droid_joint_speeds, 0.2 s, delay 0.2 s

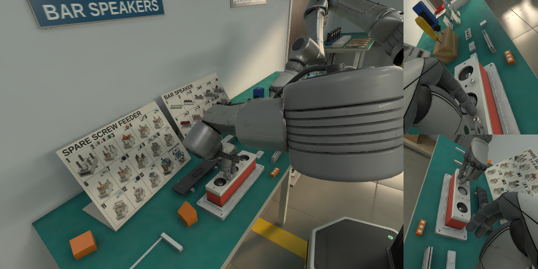R joints 113 61 -120 144 36 -32 81, 454 -38 209, 0 0 -100, 56 83 0, 70, tips 11 7 134, 26 94 135, 7 94 135, -11 44 72. L joints 80 74 -92 106 135 -45 -68, 563 258 97, -2 -7 -100, 1 100 -7, 4, tips 16 -36 134, 17 -65 135, 7 -47 74, -11 -44 66. Torso joints 648. Base. Camera 354 772 565, 44 -75 -49, -89 -45 -11

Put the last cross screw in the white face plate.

[-0.01, 0.00, 0.00, 0.00, -0.01, -0.01, 0.00, 0.32, 0.000, 0.000, 0.000, 0.000, 0.000, 0.000, 0.000, 0.000, 0.000, 0.000, 0.000, 0.000, 0.08, 0.05, -0.01, 0.04, 0.03, -0.04, 0.04, 0.94, 0.000, 0.000, 0.000, 0.000, 0.000, 0.000, 0.000, 0.000, 0.000, 0.000, 0.000, 0.000, 0.002, 0.000, 0.000, 0.00]
